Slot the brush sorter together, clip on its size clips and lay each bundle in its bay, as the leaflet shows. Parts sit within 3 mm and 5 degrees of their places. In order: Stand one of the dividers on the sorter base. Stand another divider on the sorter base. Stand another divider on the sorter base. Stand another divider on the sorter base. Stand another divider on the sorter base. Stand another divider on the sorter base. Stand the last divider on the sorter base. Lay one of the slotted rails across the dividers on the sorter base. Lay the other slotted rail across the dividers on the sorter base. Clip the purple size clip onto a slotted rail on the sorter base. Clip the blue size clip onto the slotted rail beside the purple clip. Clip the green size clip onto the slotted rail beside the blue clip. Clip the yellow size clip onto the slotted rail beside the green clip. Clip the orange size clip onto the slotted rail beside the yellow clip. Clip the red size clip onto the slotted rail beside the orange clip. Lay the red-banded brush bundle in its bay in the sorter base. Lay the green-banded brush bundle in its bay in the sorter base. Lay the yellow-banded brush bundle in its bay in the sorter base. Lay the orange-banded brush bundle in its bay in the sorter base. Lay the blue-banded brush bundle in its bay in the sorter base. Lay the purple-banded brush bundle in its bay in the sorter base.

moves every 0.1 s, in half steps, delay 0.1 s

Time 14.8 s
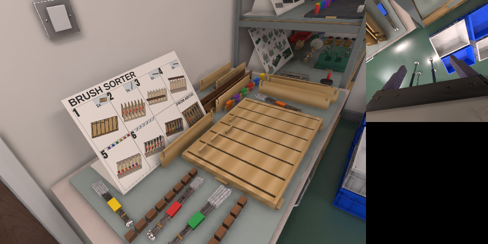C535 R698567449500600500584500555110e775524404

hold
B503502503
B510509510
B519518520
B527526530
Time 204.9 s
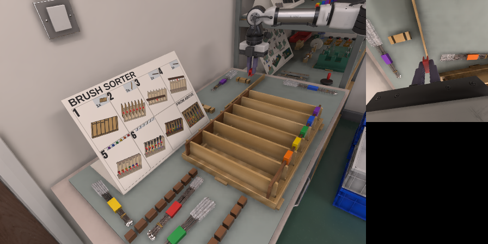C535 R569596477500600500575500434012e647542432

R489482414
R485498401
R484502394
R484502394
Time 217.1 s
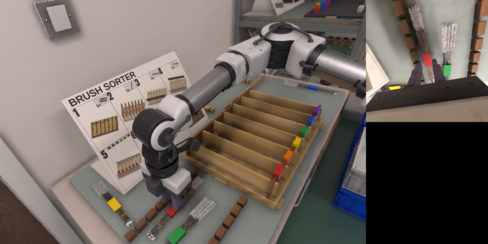C535 R482616329500600501577500437026e554541381

R500520500
R500520500
R500518500
R500512500498500501500
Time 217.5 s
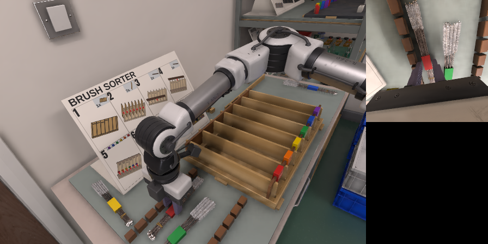C535 R483620329500600501577500437026e554544382

R500506500
hold
hold
R500500500500500500474
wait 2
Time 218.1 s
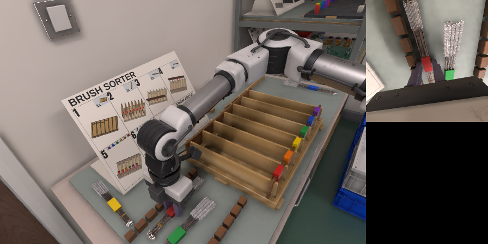C535 R483622329500600500577500437026e554545382

hold
hold
hold
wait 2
R500490500
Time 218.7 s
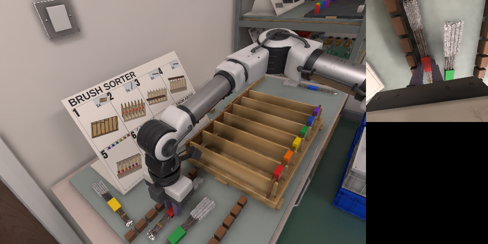C535 R483622329500600500577500437020e554545382

R500478500
R500466500
R500456500
R498444501
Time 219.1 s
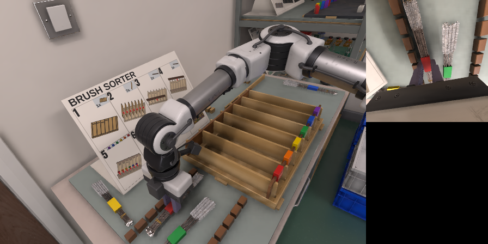C535 R483617329499600500577500437020e554543382

R498434501499498498500
R501424502499494498500
R507422502502488499500
R518438508502476499500
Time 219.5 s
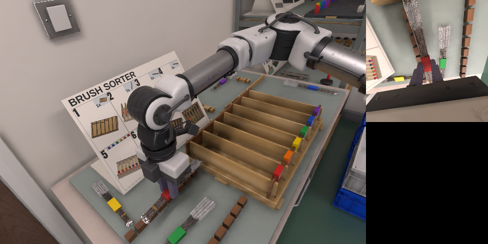C535 R483602329500600500579500439020e556536382

R529460515500468500500
R536480519500464500500
R538492520500464500500
R538498520500464500500
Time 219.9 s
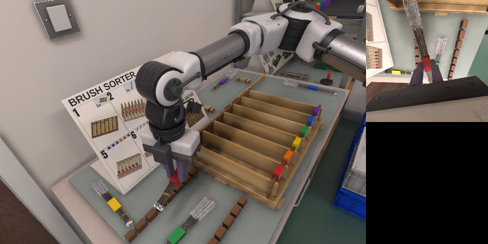C535 R489594332500600500591500459020e562532384

R538500520500464497500
R536500517500464497500
R533498516500464500500
R533498516500464500500
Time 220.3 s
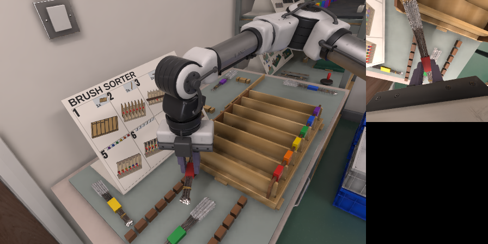C535 R497594336500600500599500485020e569533388

R534500518500464500500
R533502516500464500500
R531500518502464499500
R531498518500464497500
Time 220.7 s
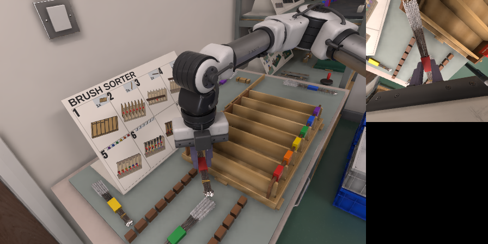C535 R505594340500600501599500516020e579535393

R533498516499464498500
R534500518500464500500
R536500519500464500500
R536500519500464500500
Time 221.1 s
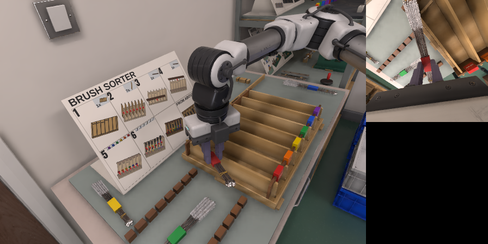C535 R511594344500600500592500539020e584537395

R537500521500464500500
R540500521502464499500
R544500523502464499500
R548502525500466500500
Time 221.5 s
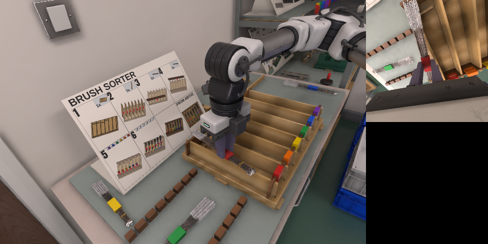C535 R519594348500600501579500562020e594540397

R548506527499470498500
R541514523499482498500
R530524516
R516526510
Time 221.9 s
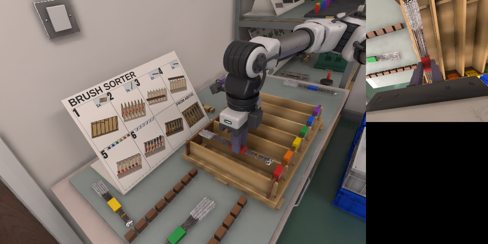C535 R529596353500600500566500575020e605543399

R505520503502500499500
R501510502
hold
R500500500
